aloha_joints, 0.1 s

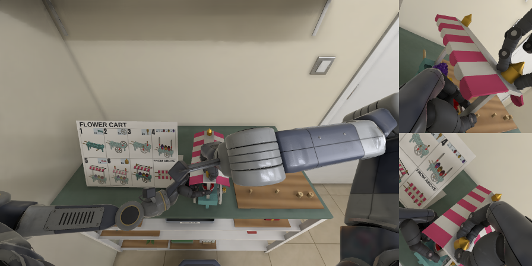R joints 27 108 -70 127 79 -93 87, 345 -29 253, 1 0 -100, 97 25 1, 12, tips 14 32 124, 24 60 125, 6 59 125, -10 43 56, -22 42 51. L joints 60 73 -132 126 123 24 14, 346 -26 155, -8 -96 -26, -100 8 0, 0, tips 16 -35 124, 16 -55 126, 7 -45 63, -10 -43 56, -22 -42 51. Torso joints 539. Base. Head 0 41. Camera 116 1 608, 75 0 -66, 0 -100 0
[1.048, 1.281, -2.297, 2.202, 2.146, 0.417, 0.245, 0.00, 0.016, -0.035, 0.124, 0.016, -0.055, 0.126, 0.007, -0.045, 0.063, -0.010, -0.043, 0.056, -0.022, -0.042, 0.051, 0.478, 1.882, -1.213, 2.222, 1.378, -1.630, 1.514, 0.13, 0.014, 0.032, 0.124, 0.024, 0.060, 0.125, 0.006, 0.059, 0.125, -0.010, 0.043, 0.056, -0.022, 0.042, 0.051, 0.539, 0.000, 0.000, 0.000, 0.000, 0.721]

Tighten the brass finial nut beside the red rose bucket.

[1.045, 1.284, -2.295, 2.203, 2.151, 0.419, 0.243, 0.00, 0.017, -0.052, 0.118, 0.019, -0.039, 0.120, 0.007, -0.045, 0.062, -0.010, -0.044, 0.055, -0.021, -0.042, 0.051, 0.428, 1.903, -1.232, 2.195, 1.392, -1.688, 1.607, 0.00, 0.017, 0.043, 0.121, 0.023, 0.055, 0.124, 0.005, 0.054, 0.123, -0.011, 0.042, 0.056, -0.021, 0.041, 0.051, 0.538, 0.000, 0.000, 0.000, 0.000, 0.722]
